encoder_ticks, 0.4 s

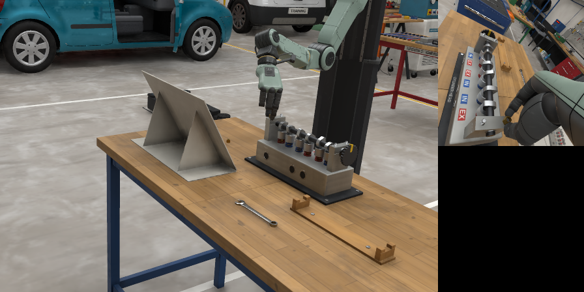R joints 33 30 81 27 -85 -45, 673 -253 1041, 0 0 -100, 96 28 0, 2, tips 13 41 148, 23 70 150, 8 54 76, -13 52 67. Torso joints 801. Base. Camera 2387 -58 1549, -92 -20 -35, -23 97 7
2418,2393,2965,2356,1076,1536,2,13,41,148,23,70,150,8,54,76,-13,52,67,801,0,0,2048

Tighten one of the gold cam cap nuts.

2418,2394,2964,2353,1075,1537,17,18,31,149,20,84,149,8,54,83,-13,51,74,801,0,0,2048
